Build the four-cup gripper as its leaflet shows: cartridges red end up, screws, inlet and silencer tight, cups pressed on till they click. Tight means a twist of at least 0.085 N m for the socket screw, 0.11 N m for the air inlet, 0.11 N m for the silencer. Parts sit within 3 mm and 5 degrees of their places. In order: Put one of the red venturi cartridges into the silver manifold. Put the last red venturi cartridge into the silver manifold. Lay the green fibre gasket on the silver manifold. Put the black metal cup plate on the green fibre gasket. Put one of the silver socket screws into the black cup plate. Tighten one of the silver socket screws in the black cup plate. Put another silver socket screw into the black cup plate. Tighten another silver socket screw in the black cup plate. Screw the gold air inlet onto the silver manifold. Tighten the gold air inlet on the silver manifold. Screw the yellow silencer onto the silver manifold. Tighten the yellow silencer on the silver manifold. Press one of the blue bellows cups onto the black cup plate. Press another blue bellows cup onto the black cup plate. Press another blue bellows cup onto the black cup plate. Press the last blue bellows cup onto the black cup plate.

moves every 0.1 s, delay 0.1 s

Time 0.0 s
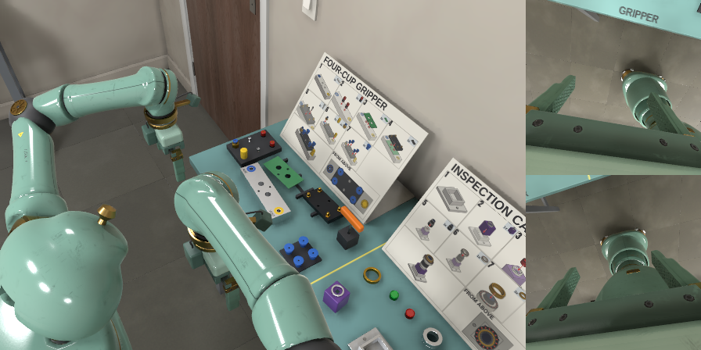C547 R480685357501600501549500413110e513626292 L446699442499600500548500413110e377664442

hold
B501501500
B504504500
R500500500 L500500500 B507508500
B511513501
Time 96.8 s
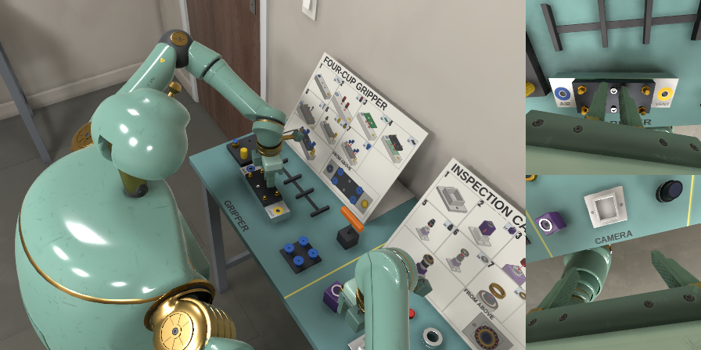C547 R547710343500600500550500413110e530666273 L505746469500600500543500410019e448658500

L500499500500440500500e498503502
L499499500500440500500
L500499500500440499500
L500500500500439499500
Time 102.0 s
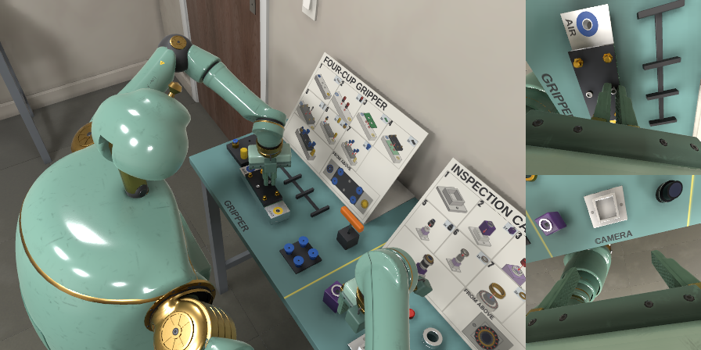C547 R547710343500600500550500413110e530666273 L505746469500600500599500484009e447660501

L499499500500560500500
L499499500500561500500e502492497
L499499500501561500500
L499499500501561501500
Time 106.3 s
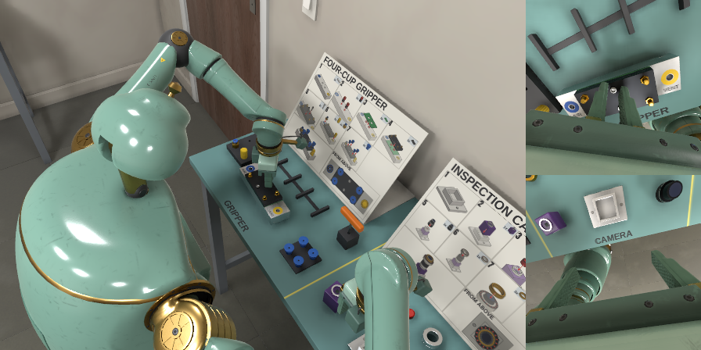C547 R547710343500600500550500413110e530666273 L504745469500600500489500401021e448655499

L489485519500467500500
L484490526500455500500
L482496529500448500500e470508514
L482499531500446500500e468518514
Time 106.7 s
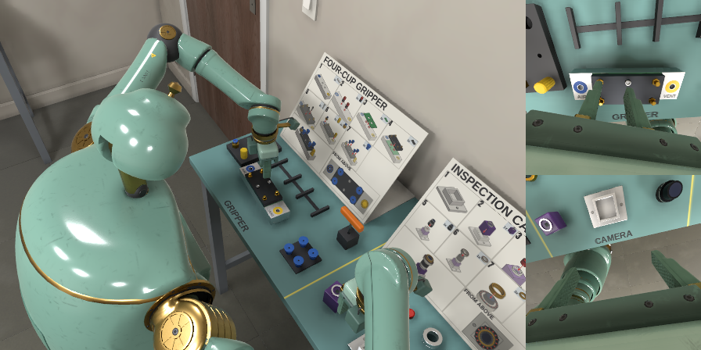C547 R547710343500600500550500413110e530666273 L499740479500600500548500412034e437655503

L482499531500445500500e468520513
L481499531500445500500e470512509
L481499531500445500500
L482498531500445500500
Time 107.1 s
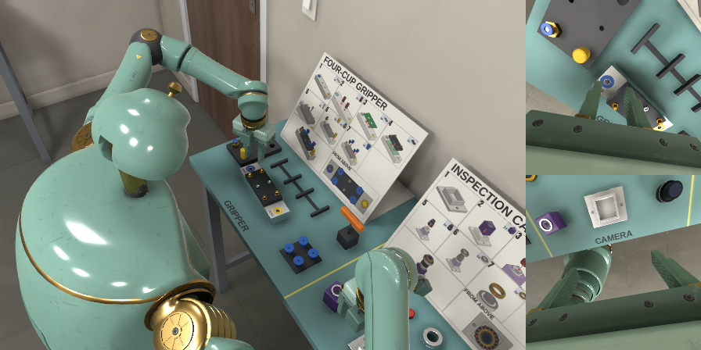C547 R547710343500600500550500413110e530666273 L492739491500600500593500464034e424661508

L482498531500445500500
L481499531500445500500
L481499531500446500500
L482500529500448500500
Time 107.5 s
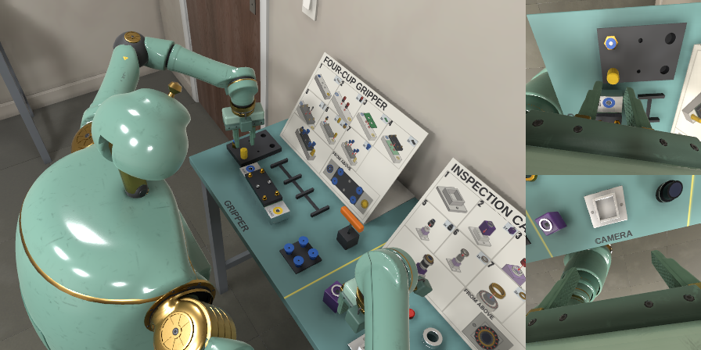C547 R547710343500600500550500413110e530666273 L485739504500600500591500542034e414665509

L484502526500452500500
L489507518501467500500
L494510509501483500500
L498507503
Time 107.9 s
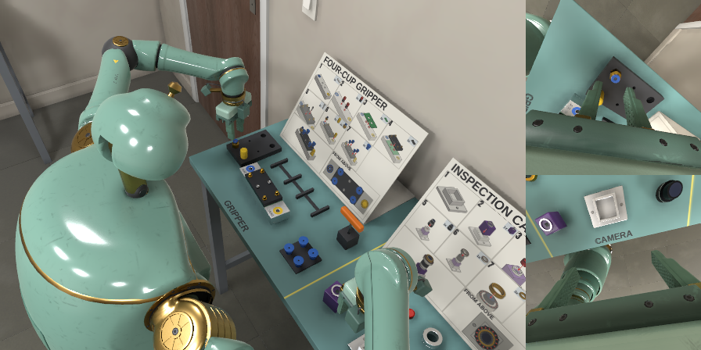C547 R547710343500600500550500413110e530666273 L480741513500600500552500585034e409668509

hold
hold
L500499500500500500500
hold
L500500499
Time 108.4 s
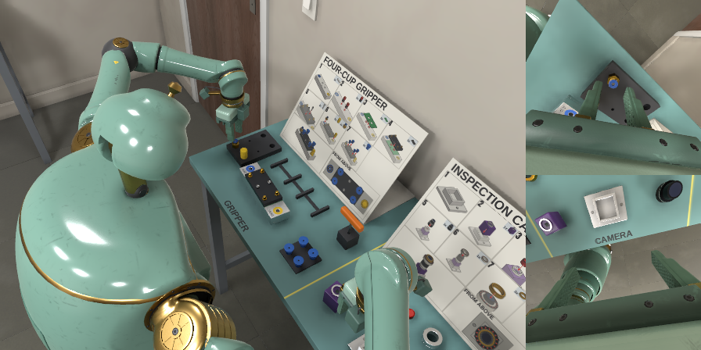C547 R547710343500600500550500413110e530666273 L479742514500600500550500587034e409668509

L500503499
L500506500
L500507500e502498500
L500508500
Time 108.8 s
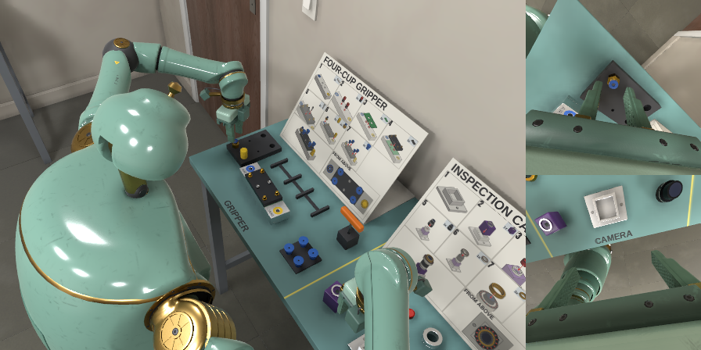C547 R547710343500600500550500413110e530666273 L479744514500600500550500587034e410669509

L500515499
L500521499
L500516500500501500500
L500505500500501500466
